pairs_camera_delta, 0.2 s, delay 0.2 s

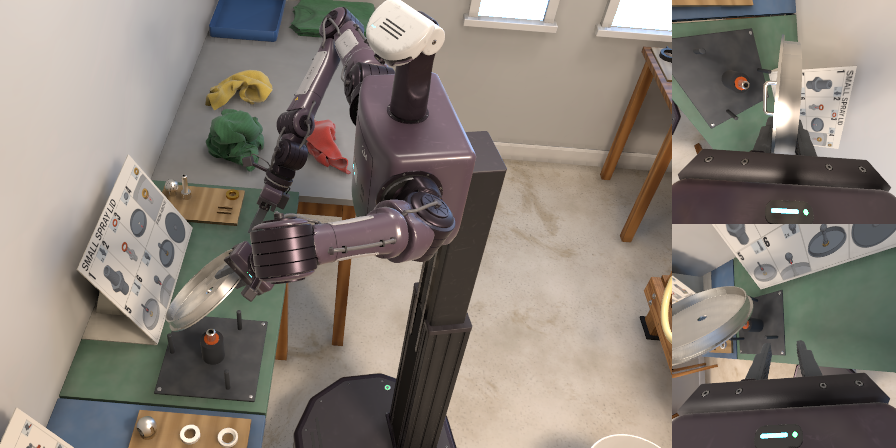R -205 8 1779, -46 85 26, 0 -29 96, 36. L -244 123 1570, -68 30 67, -63 -71 -32, 25. Base. Camera 1476, 5 -72 -69

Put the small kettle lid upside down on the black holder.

R: position x=-5 y=+13 z=-11 rotation rx=+6.5 ry=-1.3 rz=-5.9 | L: position x=+5 y=+27 z=+9 rotation rx=+4.3 ry=-3.1 rz=+10.1 grip=-25 | base forward=+0 left=+0 turn_left=+0.0
